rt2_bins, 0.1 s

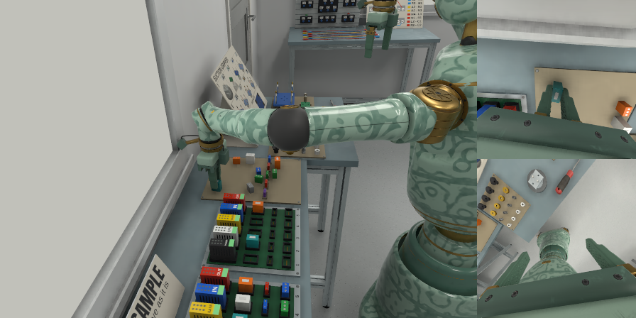R 393 -123 304, 0 0 -100, 0 -100 0, 110. L 551 486 28, 1 -1 -100, 45 -89 1, 17. Base. Camera -103 999 621, 62 -58 -53, -71 -70 -6

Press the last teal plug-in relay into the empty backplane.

0 128 128 128 128 128 128 0 127 128 135 128 128 130 255 128 128 128
